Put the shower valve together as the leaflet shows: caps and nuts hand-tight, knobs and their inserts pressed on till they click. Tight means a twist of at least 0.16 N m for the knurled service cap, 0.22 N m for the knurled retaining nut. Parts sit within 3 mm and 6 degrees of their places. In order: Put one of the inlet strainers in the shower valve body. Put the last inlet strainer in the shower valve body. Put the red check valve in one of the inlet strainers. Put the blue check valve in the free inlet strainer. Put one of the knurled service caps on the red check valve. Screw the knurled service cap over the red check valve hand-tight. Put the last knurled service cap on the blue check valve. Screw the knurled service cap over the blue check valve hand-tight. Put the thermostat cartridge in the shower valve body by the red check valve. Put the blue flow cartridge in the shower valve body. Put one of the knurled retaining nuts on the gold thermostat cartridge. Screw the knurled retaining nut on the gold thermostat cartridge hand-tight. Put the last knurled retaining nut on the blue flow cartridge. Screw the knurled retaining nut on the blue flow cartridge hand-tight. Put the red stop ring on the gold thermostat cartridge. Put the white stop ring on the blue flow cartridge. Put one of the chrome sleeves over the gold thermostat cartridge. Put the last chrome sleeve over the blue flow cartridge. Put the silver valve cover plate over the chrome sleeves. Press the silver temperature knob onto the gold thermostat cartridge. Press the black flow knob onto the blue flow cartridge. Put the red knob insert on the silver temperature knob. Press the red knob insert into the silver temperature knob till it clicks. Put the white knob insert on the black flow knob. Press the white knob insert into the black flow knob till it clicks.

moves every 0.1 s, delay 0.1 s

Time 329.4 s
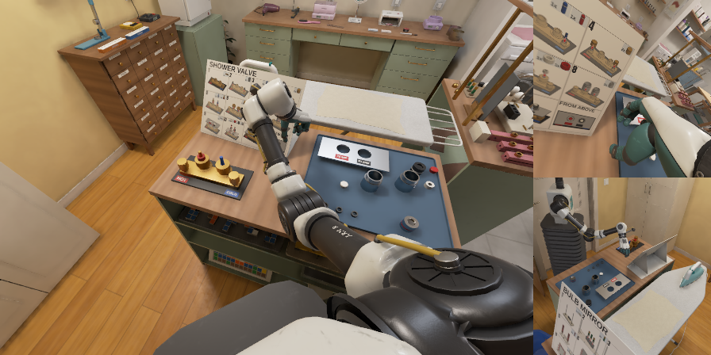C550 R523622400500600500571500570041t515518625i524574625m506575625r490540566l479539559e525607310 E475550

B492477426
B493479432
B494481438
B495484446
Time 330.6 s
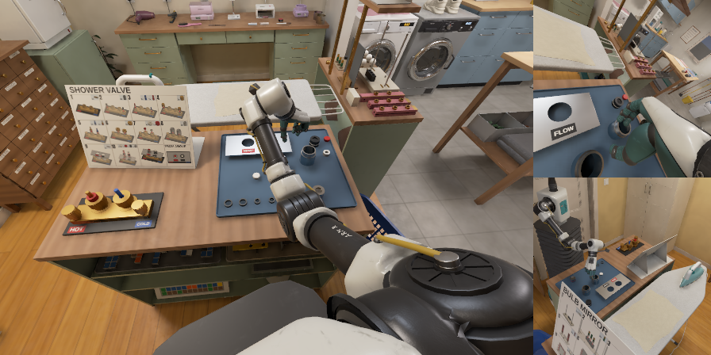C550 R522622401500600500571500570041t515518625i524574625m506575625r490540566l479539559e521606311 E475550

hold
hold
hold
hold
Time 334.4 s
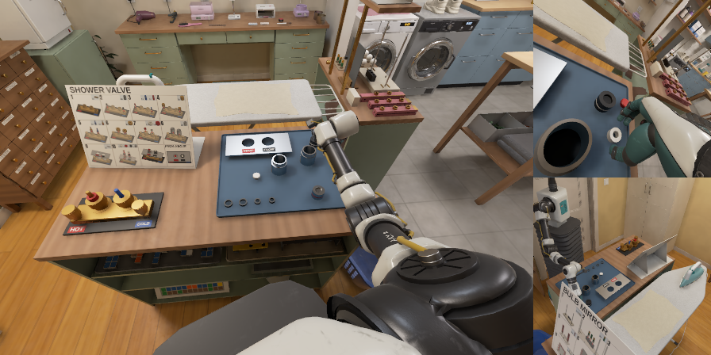C550 R563651412499600500524500597044t515517625i524576625m506576625r490540566l479539559e560609308 E475550

hold
hold
hold
Rt500506500i500495500m500495500
hold
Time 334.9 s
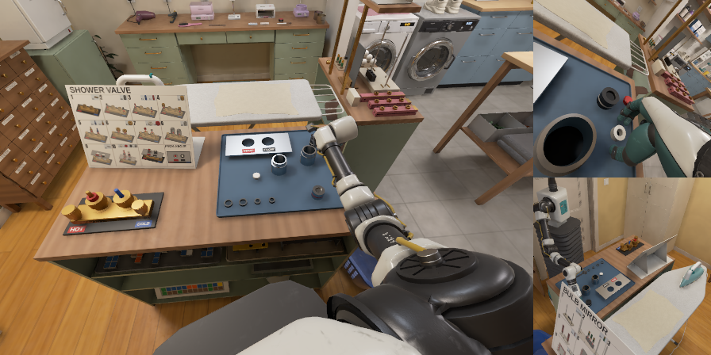C550 R563653412499600500524500597044t515517625i524576625m506576625r490540566l479539559e560610307 E475550

hold
Rt500505500i500495500m500495500
Rt500504500
Rt500505500i500496500m500495500
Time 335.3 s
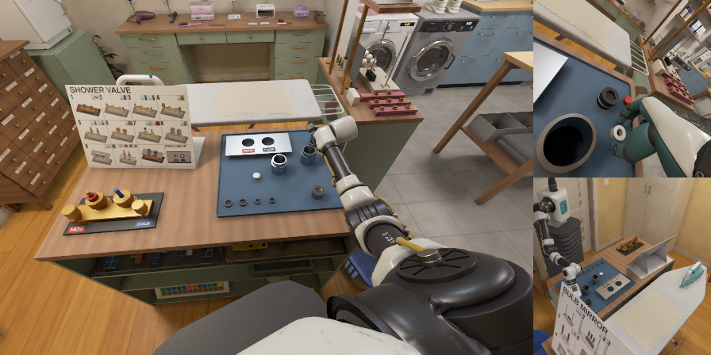C550 R563653412499600500524500597030t515524625i524570625m506570625r490540566l479539559e560610307 E475550

Rt500505500i500495500m500495500
Rt500505500m500495500
Rt500500499i500495500m501500500
Rt500505498i499499499m500499499r500500499
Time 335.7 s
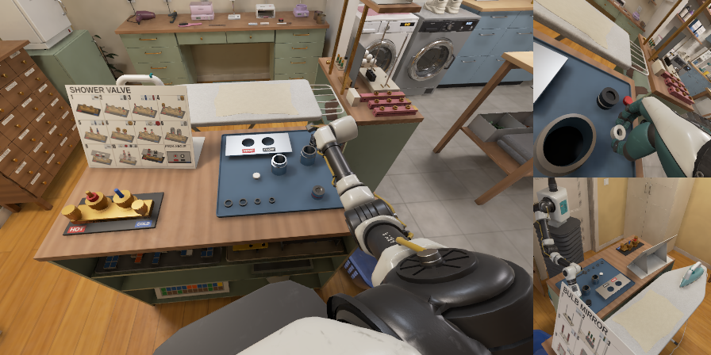C550 R563653412499600500524500597023t515528625i524565626m506565626r490540566l479539559e560610307 E475550

Rt501512497i499496499m500496498r500500497l500500498
Rt502517495i499495498m499493497
Rt502512497i499495499m500494498r500500497l501500497
Rt501511497i499494498r500500497
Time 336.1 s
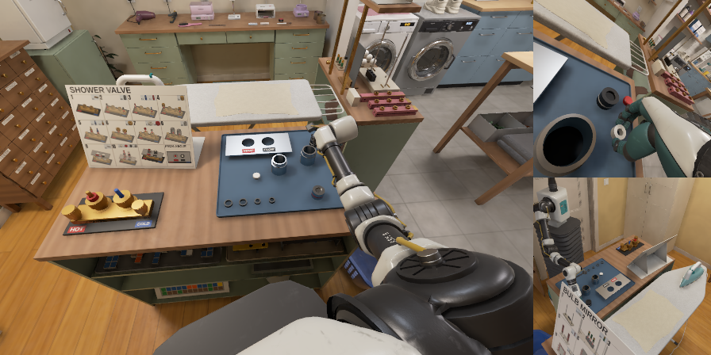C550 R563653412499600500524500597020t515530624i524566625m506566625r490540564l479539557e560610307 E475550

Ri499493498m500493498r500500497l501501498
Rt501511497r500500497l500500498
Rt501512497r500500497l500500498
R499496499t501513497l500500498
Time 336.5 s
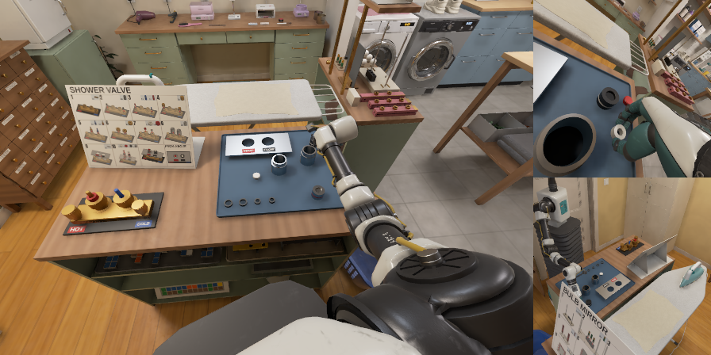C550 R563653412499600500524500597020t515530624i524565625m506565625r490540561l479540555e560610307 E475550

R499486499r500501497l500501498
R499473499l500501498
R500458499t501514496i499493498
R499448498m500493497r499501499l500501499
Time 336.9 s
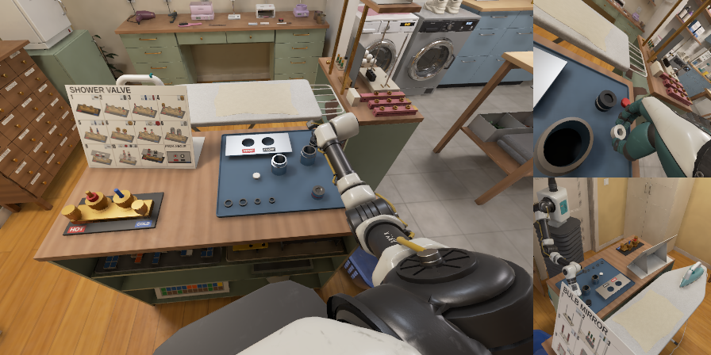C550 R563647412499600501524500597020t515530624i524565625m506565625r490541558l479540552e561608308 E475550

R496442496500499499500t502515495i499492498m500492497l500501499
R491444493499497500500t502516495
R481458487499493500500r500501499
R473474482500490500500
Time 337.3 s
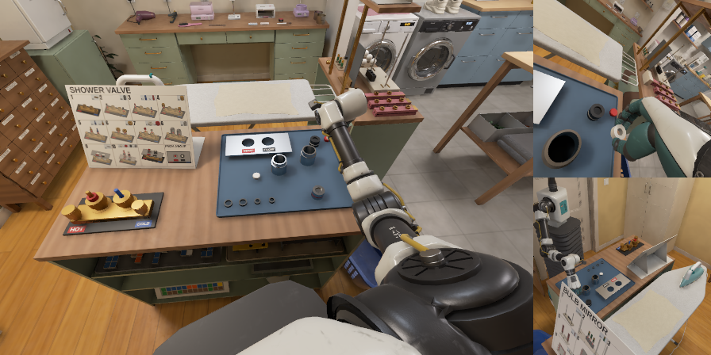C550 R561626411500600501522500598020t515530624i524565625m506565625r490541557l478541551e564605311 E475550

R471489481500489499500
R477494485500491499500
R487498491499495500500
hold
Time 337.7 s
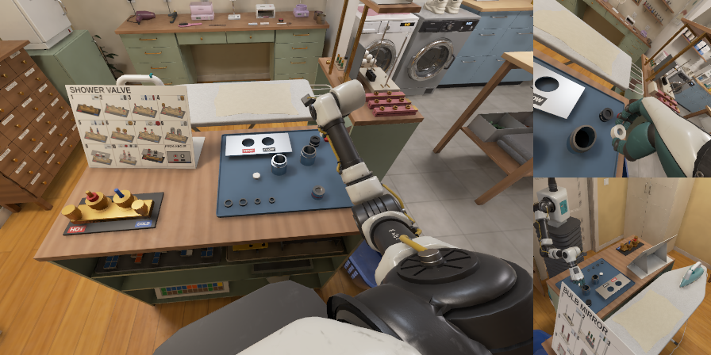C550 R551622405501600501509499600020t515530624i524565625m506565625r490542556l478541551e563608308 E475550

hold
hold
hold
R499497498 B500501502
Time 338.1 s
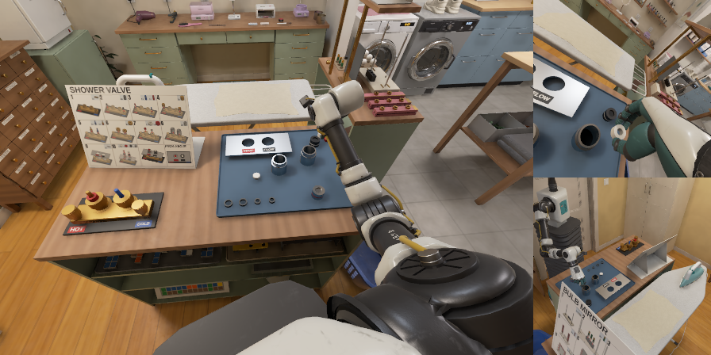C550 R550622404500600500508500600020t515530624i524565625m506565625r490542556l478541551e563607308 E475550

B499503509
B498505520
R498498498 B497508531
B496512541
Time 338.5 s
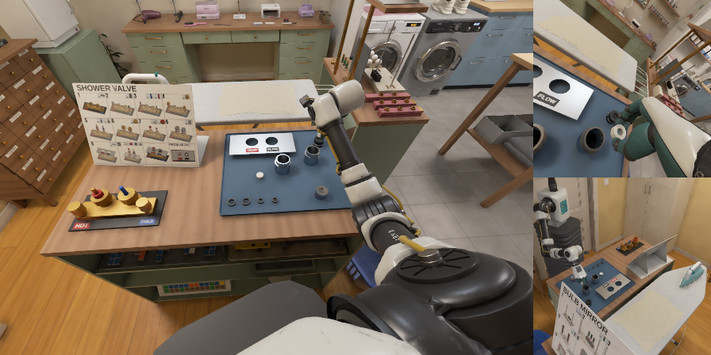C550 R550622404500600500508500600020t515530624i524565625m506565625r490542556l478541551e561608309 E475550

B495514549
B495516557
B494518566
B493520572
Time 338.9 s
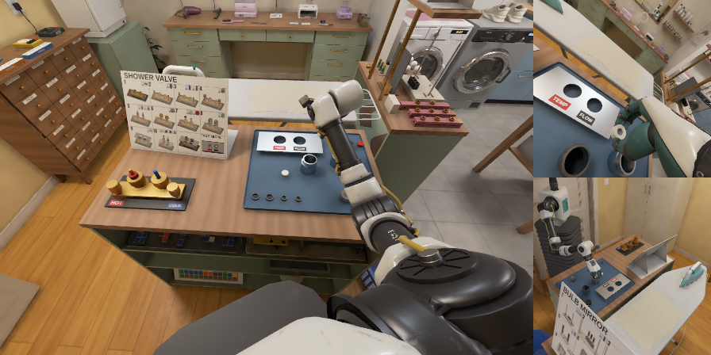C550 R550622404500600500508500600020t515530624i524565625m506565625r490542556l478541551e563608308 E475550

B492522576
B491522579
B491523581
B492523581
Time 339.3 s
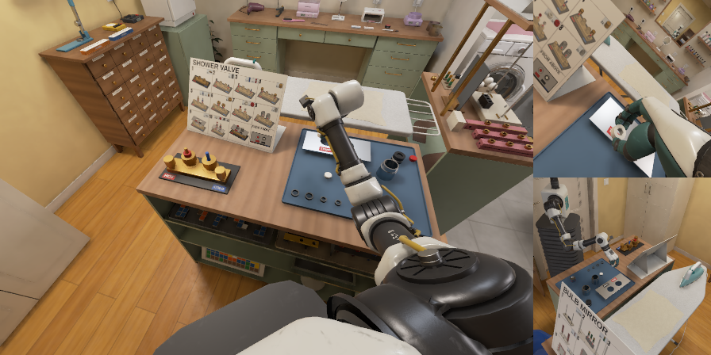C550 R550622404500600500508500600020t515530624i524565625m506565625r490542556l478541551e560608309 E475550

B492521578
B492521576
B492520572
B493518565
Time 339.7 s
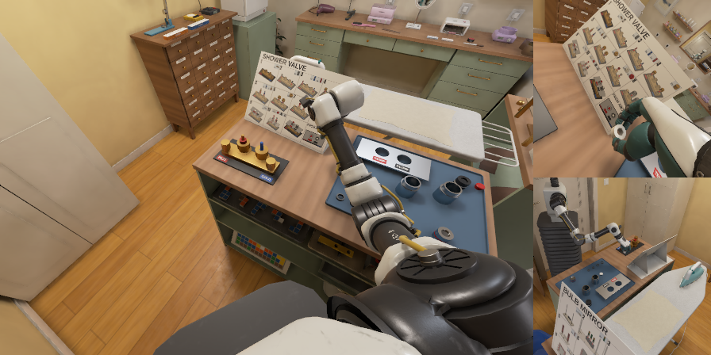C550 R551622404500600500508500600020t515530624i524565625m506565625r490542556l478541551e563607308 E475550

B494516558
B495515551
B496512543
B497509533
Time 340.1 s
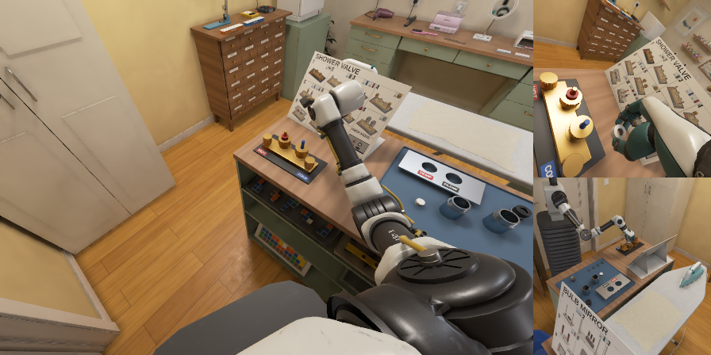C550 R551622404501600500508500600020t515530624i524565625m506565625r490542556l478541551e562607309 E475550

B498506522
B499503511
hold
hold
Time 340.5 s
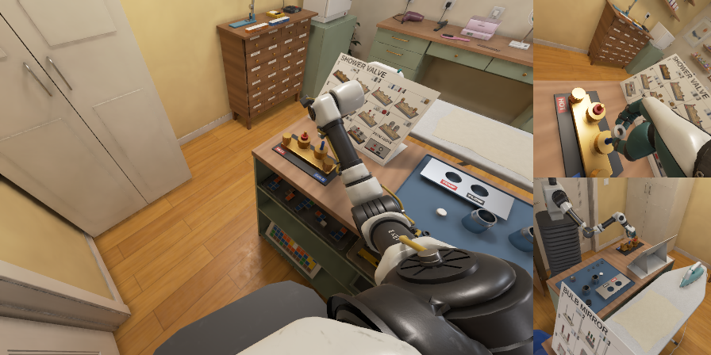C550 R551622404501600500508500600020t515530624i524565625m506565625r490542556l478541551e564607309 E475550

hold
hold
R499498498
R503499497500501500500
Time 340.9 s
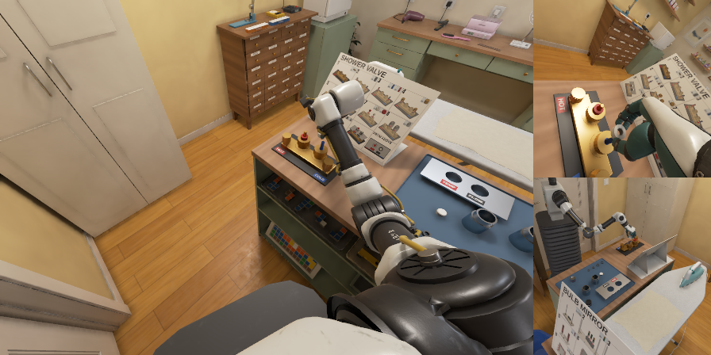C550 R550622404500600500508500600020t515530624i524565625m506565625r490542556l478541551e563608308 E475550

R507500496500502500500t503515496i498491498r500501499
R507502496
R505504497
R501505498
